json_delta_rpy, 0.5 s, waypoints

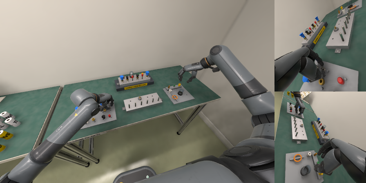R 544 -459 141, 2 3 -100, 67 74 4, 31, tips 17 23 124, 26 70 124, 6 70 125, -15 71 121. L 531 77 28, 2 -3 -100, -80 59 -4, 6, tips 17 -30 123, 25 -61 125, 6 -44 75, -13 -41 67. Base. Head -14 45. Camera 129 -19 533, 69 -17 -71, -24 -97 0

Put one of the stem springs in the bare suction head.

{"right": {"grip": 0.33, "thumb": {"thumb_x": 0.1, "thumb_y": -0.8, "thumb_z": -0.6}, "index": {"index_x": -0.2, "index_y": 0.2, "index_z": 0.0}, "middle": {"middle_x": 0.0, "middle_y": -0.1, "middle_z": 0.0}, "ring": {"ring_x": -0.4, "ring_y": 0.4, "ring_z": 0.0}}, "left": {"position": {"x": 0.3, "y": -0.2, "z": 8.5}, "rotation": {"roll": 0.0, "pitch": 0.0, "yaw": 0.1}, "grip": 0.00, "thumb": {"thumb_x": -0.1, "thumb_y": -3.0, "thumb_z": 0.1}, "index": {"index_x": -0.3, "index_y": 3.9, "index_z": 0.4}, "middle": {"middle_x": 0.0, "middle_y": 0.0, "middle_z": 0.1}, "ring": {"ring_x": 0.0, "ring_y": 0.0, "ring_z": -0.7}}, "base": {"forward": -0.1, "left": 0.0, "turn_left": 0.0}}
